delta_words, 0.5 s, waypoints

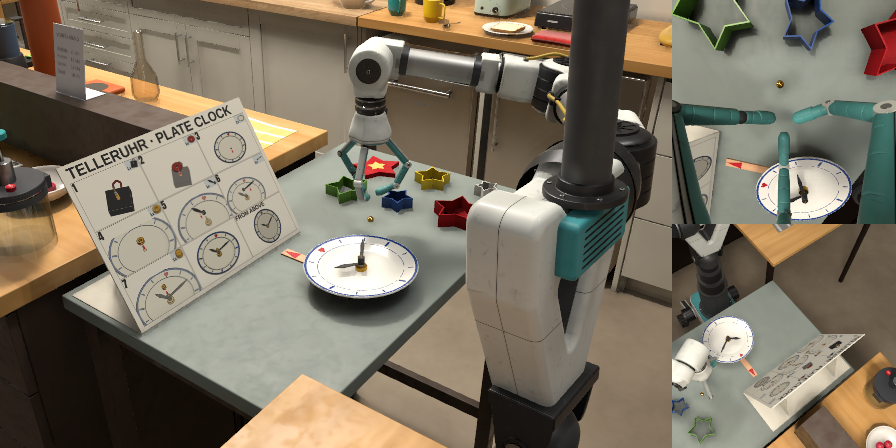R 63 670 1272, 0 100 -1, 66 -1 -76, 24, tips 0 -18 167, 16 9 167, -16 9 168. Camera 728, 0 49 87, 100 1 0

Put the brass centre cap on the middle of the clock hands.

R right 4 down 47 away 36 cw 2 open 1t500501500i500499499m500500499
